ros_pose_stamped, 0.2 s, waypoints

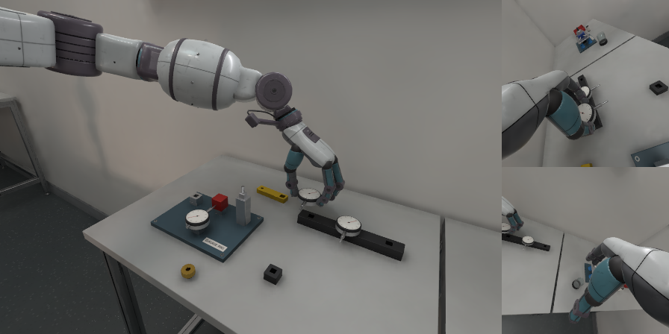R 656 -273 297, 0 0 -100, 100 0 0, 119, tips 21 -13 152, 30 130 154, 6 130 155. L 801 110 90, -1 0 -100, -41 91 1, 47, tips 22 -25 153, 30 -91 154, 5 -93 154. Camera 364 -251 439, 53 72 -45, 81 -59 0
right_pose: {position: {x: 0.6560, y: -0.2734, z: 0.2974}, orientation: {x: -0.707, y: -0.707, z: -0.001, w: 0.000}}
right_gripper: {position: 0.1190}
right_thumb: {thumb_x: 0.0213, thumb_y: -0.0135, thumb_z: 0.1519}
right_index: {index_x: 0.0300, index_y: 0.1296, index_z: 0.1536}
right_middle: {middle_x: 0.0057, middle_y: 0.1303, middle_z: 0.1545}
left_pose: {position: {x: 0.8009, y: 0.1096, z: 0.0897}, orientation: {x: 0.210, y: -0.978, z: -0.003, w: 0.003}}
left_gripper: {position: 0.0466}
left_thumb: {thumb_x: 0.0216, thumb_y: -0.0249, thumb_z: 0.1528}
left_index: {index_x: 0.0297, index_y: -0.0910, index_z: 0.1541}
left_middle: {middle_x: 0.0053, middle_y: -0.0929, middle_z: 0.1542}

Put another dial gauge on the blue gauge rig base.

right_pose: {position: {x: 0.6547, y: -0.2725, z: 0.2972}, orientation: {x: -0.707, y: -0.707, z: 0.000, w: 0.000}}
left_pose: {position: {x: 0.7796, y: 0.1336, z: 0.1178}, orientation: {x: 0.286, y: -0.958, z: -0.003, w: 0.003}}
left_gripper: {position: 0.0316}
left_thumb: {thumb_x: 0.0237, thumb_y: -0.0546, thumb_z: 0.1456}
left_index: {index_x: 0.0289, index_y: -0.0703, index_z: 0.1492}
left_middle: {middle_x: 0.0062, middle_y: -0.0803, middle_z: 0.1512}
